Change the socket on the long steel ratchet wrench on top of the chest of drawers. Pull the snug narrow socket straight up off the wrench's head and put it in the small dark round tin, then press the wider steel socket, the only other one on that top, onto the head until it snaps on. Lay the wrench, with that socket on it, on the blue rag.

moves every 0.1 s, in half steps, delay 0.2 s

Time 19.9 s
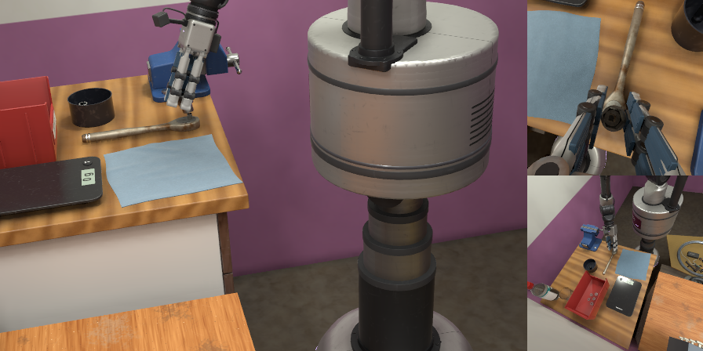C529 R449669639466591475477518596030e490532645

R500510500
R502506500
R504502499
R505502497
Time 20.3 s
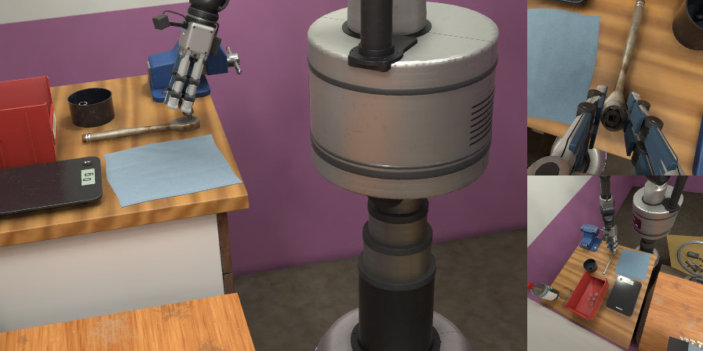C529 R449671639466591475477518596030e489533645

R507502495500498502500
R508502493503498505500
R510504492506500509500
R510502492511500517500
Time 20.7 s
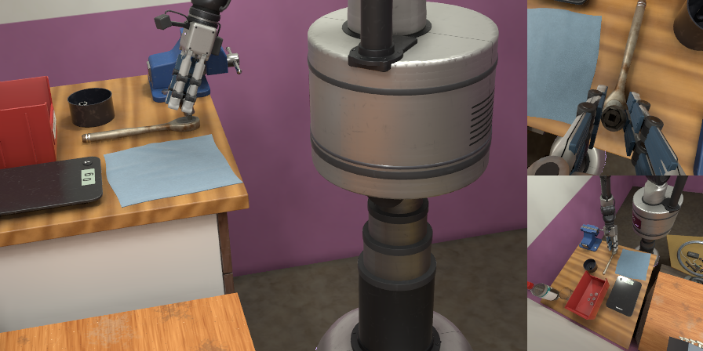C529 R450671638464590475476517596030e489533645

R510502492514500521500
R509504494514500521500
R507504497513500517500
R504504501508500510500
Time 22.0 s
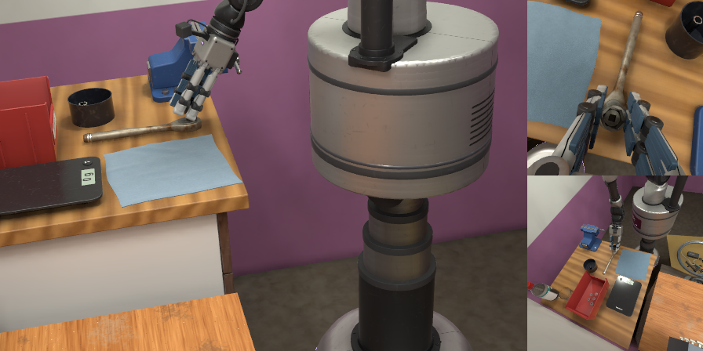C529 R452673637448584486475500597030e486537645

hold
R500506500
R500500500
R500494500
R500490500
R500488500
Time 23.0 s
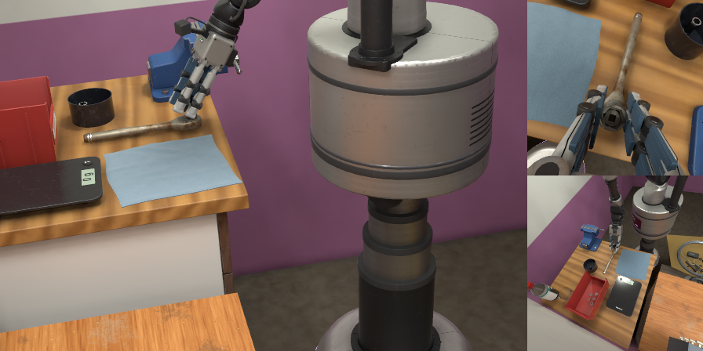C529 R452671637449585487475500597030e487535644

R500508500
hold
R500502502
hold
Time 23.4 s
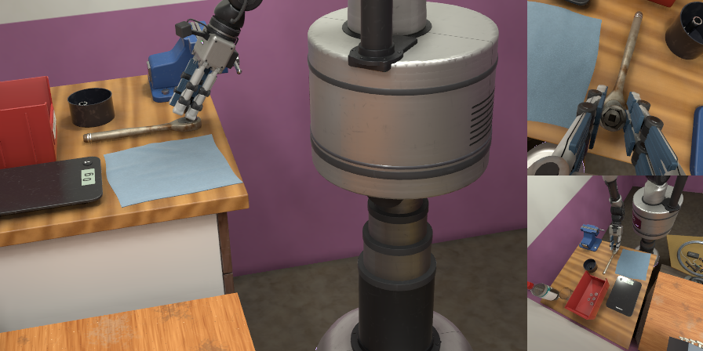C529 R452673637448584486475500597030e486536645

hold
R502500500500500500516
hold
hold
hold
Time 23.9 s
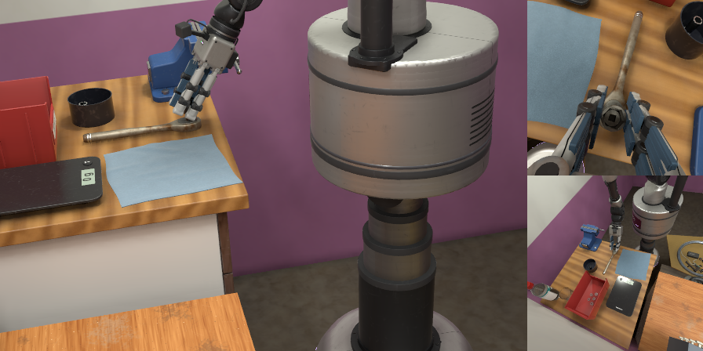C529 R452673637448584486474500597032e486536645

hold
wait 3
R500498500
R500484500
R496466499
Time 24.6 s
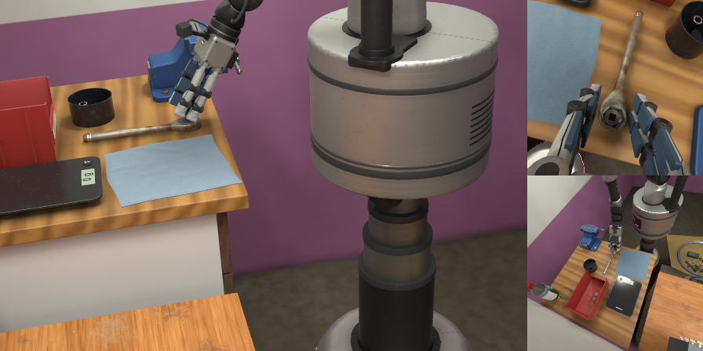C529 R452673637448584486475500597046e486536645

R484446497500502500500
R467442493500504500500
R437460487500506498500
R416486482500508498500
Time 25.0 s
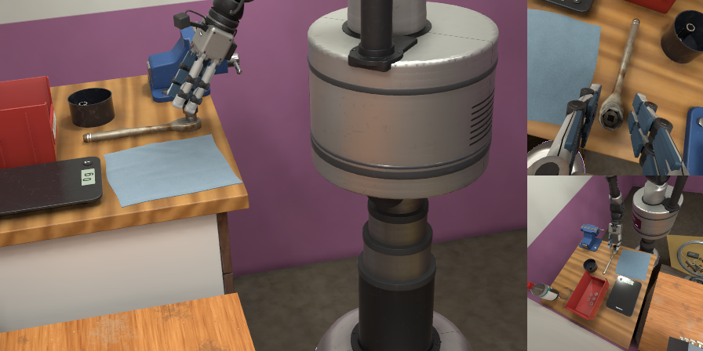C529 R450665636448584487475500597046e492528640

R420502483500508498500
R439504487500506500500
R469500493
hold
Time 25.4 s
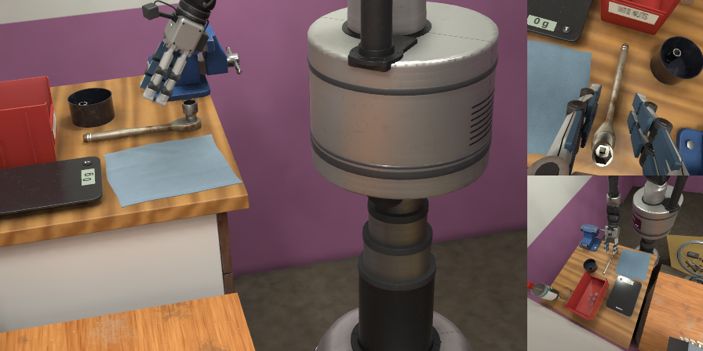C529 R435662634449585490480500598046e489528633

hold
hold
hold
hold
R500500502
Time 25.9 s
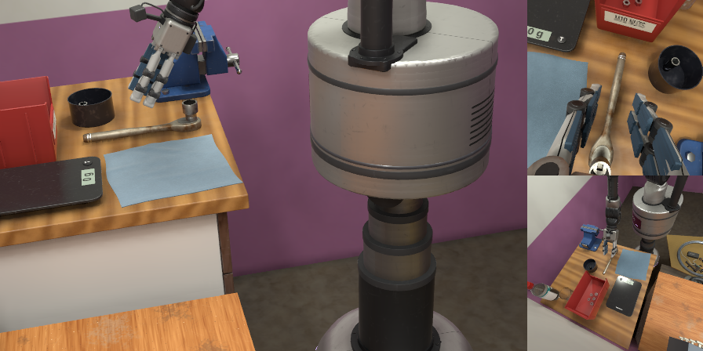C529 R433662633448585490481500598046e488529633

hold
hold
hold
R500530500500500500490
R500558500
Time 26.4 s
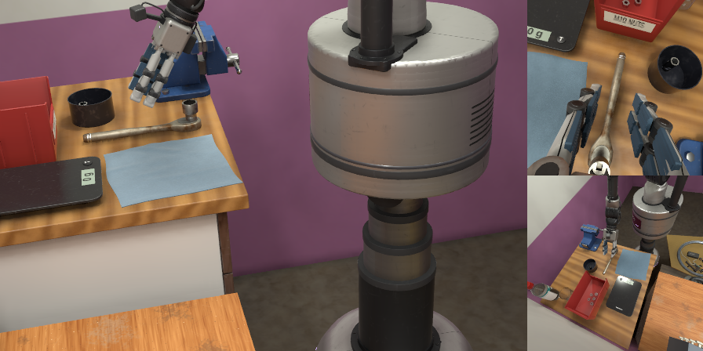C529 R433662633448585490481500598046e488529633

R500572502500502500500
R500564502
R502550500
R500536500
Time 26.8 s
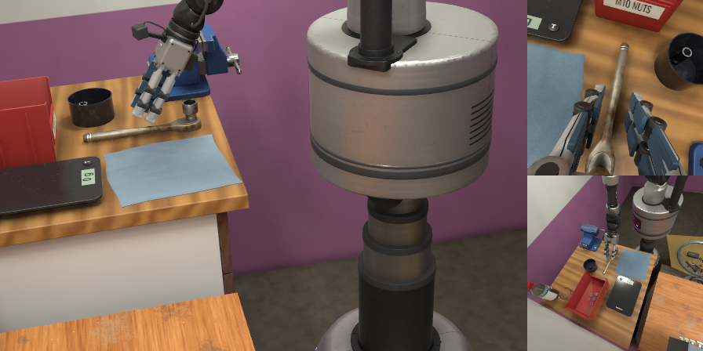C529 R433674633448585490482500598036e480539635

R500518500
hold
hold
hold
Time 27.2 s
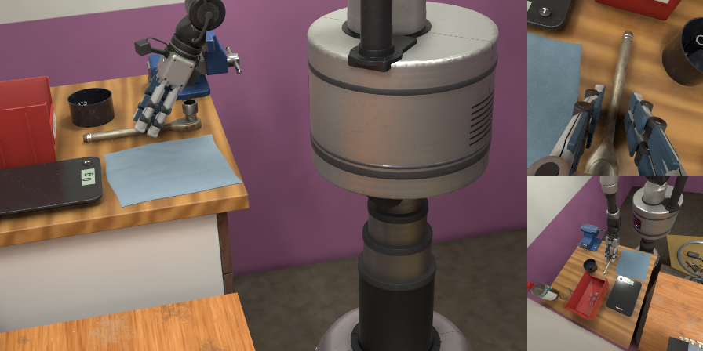C529 R433679633448585490482500598036e477543636

hold
R498500500
hold
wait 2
R500500500500500500464
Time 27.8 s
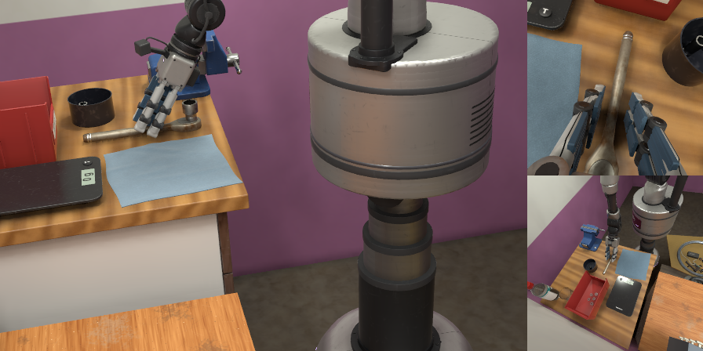C529 R432679633448585490482500598036e477543636

hold
hold
hold
hold
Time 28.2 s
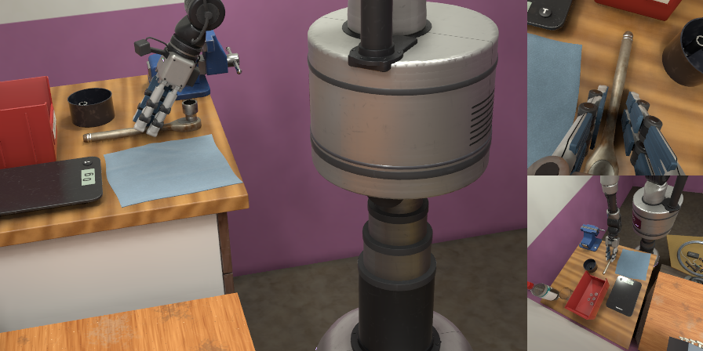C529 R432679633448585490482500598020e477543636

hold
hold
hold
hold
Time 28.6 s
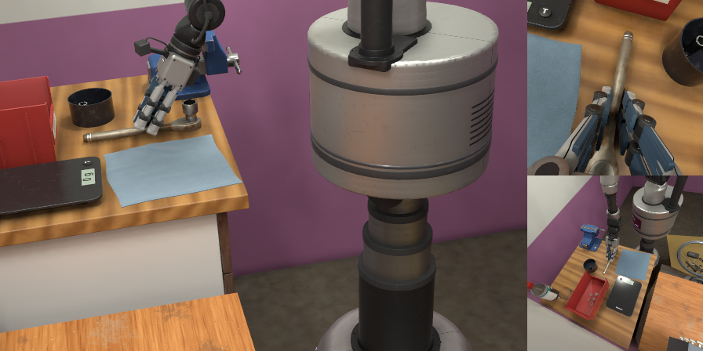C529 R432679633448585490482500598017e477543636

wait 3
R500490500
R500474500
R501452494500498500500
R505436487500494500500
R511440476500486500500
R516462464500474500500
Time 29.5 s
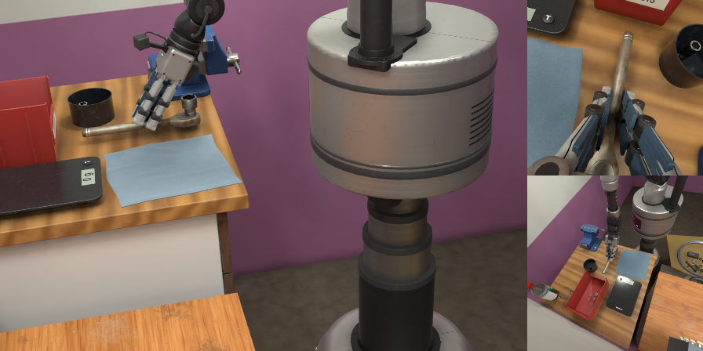C529 R433673633448585490481500598017e482536634

R522488455500466498500
R521498449500464500500
R522500445500462500500
R524500446500464500500
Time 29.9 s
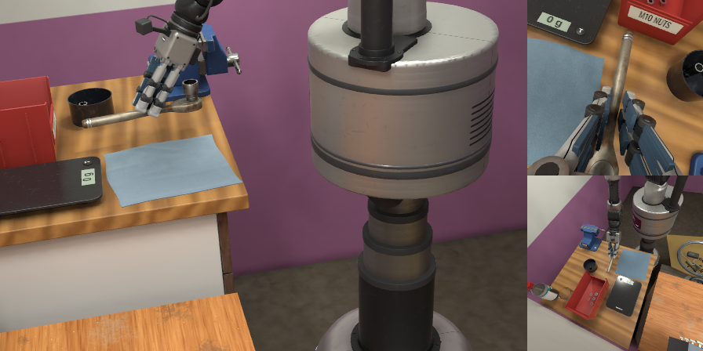C529 R436667625451585481463500593017e485532632

R523500448500464500500
R523502448500464500500
R523504448500462498500
R523506448500464498500
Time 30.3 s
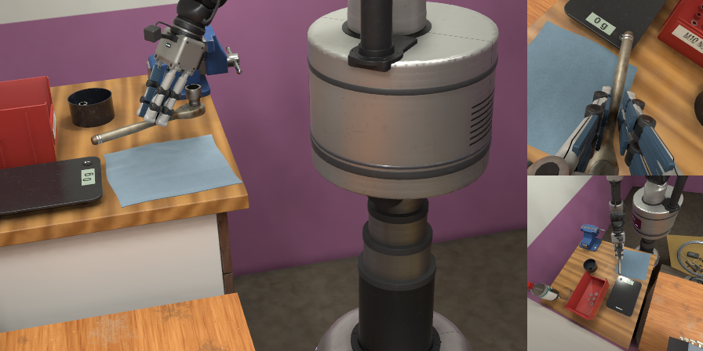C529 R440667614457585469440499580017e484533630

R523508448500464500500
R523508448500464500500
R522506454500466500500
R518504465500474500500
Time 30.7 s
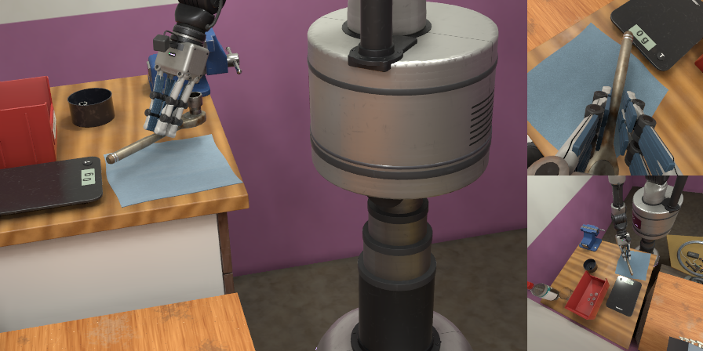C529 R444669603467585459422500563017e481534626

R511502478500484500500
hold
hold
R502496500
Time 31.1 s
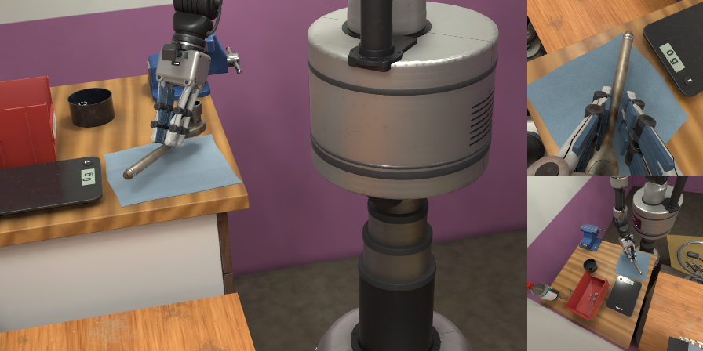C529 R447671596474585454413500549017e480535624

hold
R500500500
R500514502
R502530502
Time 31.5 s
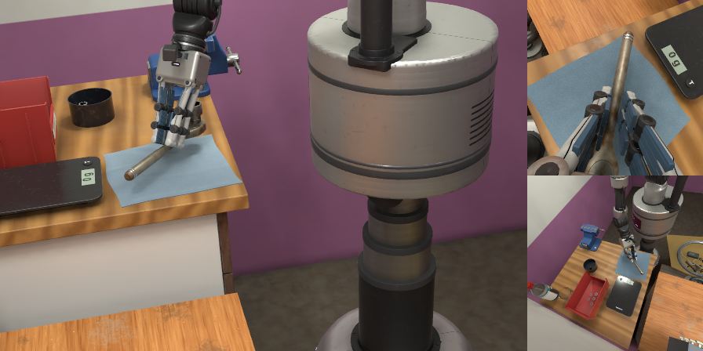C529 R447670596474585454413500549017e480535624

R504534503
R504528503
R502518502
R502510502
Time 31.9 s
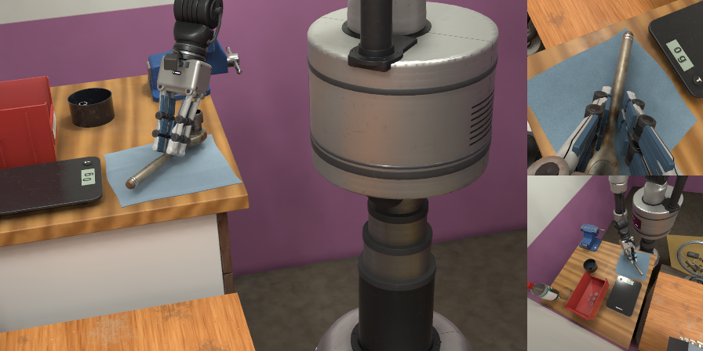C529 R447676596474585454413500549017e476541625

hold
hold
R500498500
hold
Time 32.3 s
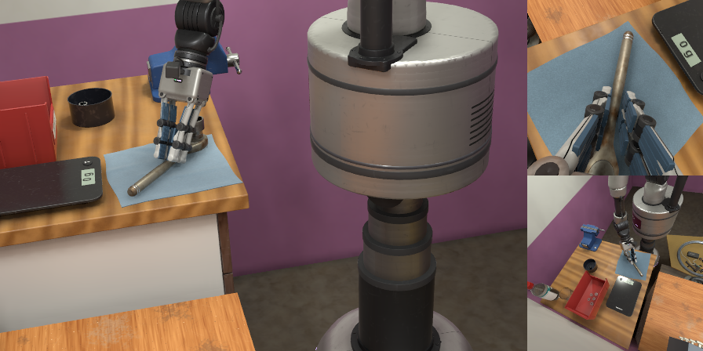C529 R448679597474585454413500549017e475543625

hold
R502500500500500500521
hold
hold
hold
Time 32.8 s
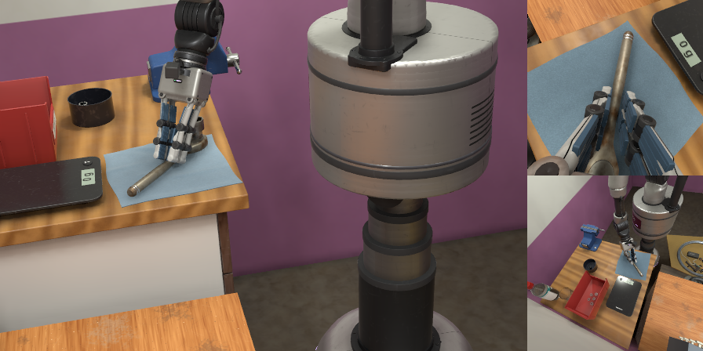C529 R447679597474585454413499549019e475543625

hold
hold
hold
hold
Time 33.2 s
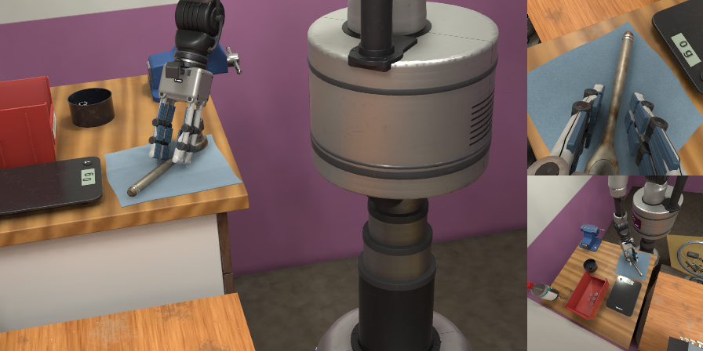C529 R448679597474585454413500549038e475543625

R500492500
R500476500
R500452502
R503430505
R508414512
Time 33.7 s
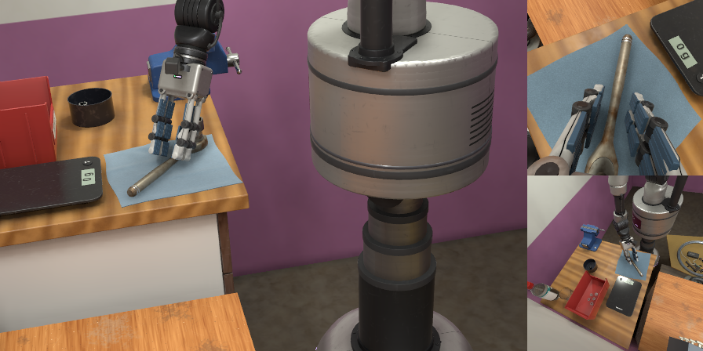C529 R448674597474585454413500549038e478538624

R512406523
R515418528
R515436528
R512462519
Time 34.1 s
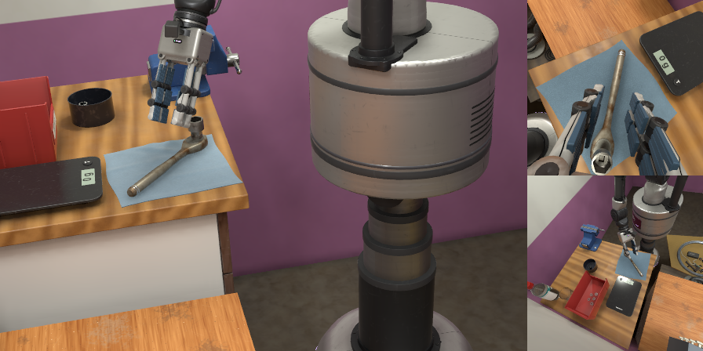C529 R450656601473585454413499549038e491524625

R504484509
R502496502500498498500
R498500500
hold
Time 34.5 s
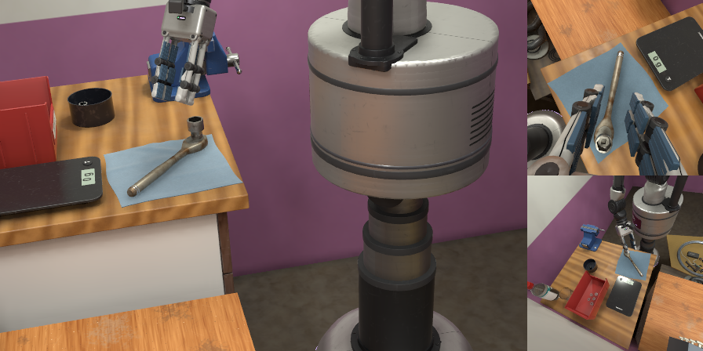C529 R451651603474585454413500549038e496520626

hold
hold
hold
hold
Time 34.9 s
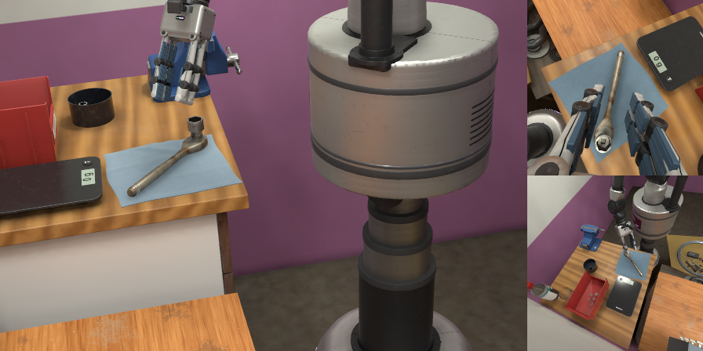C529 R451651603474585454413500548038e496520626

hold
hold
hold
hold
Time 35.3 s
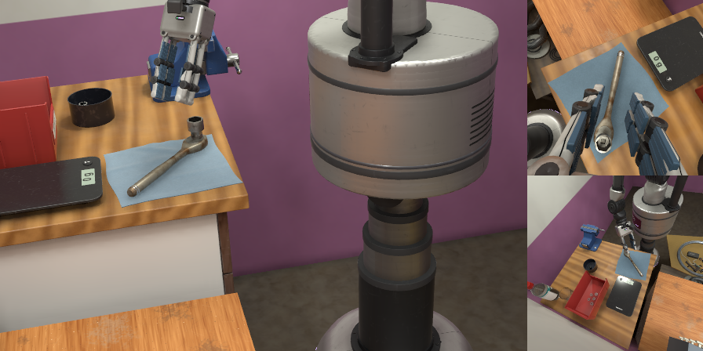C529 R451651603474585454413500548038e496520626

hold
hold
hold
hold
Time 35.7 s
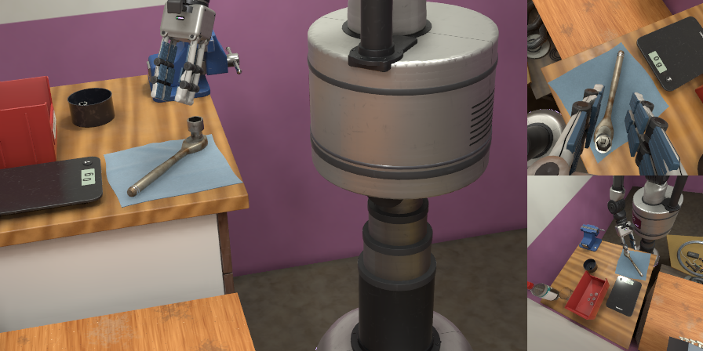C529 R451651603474585454413500548038e496520626

done
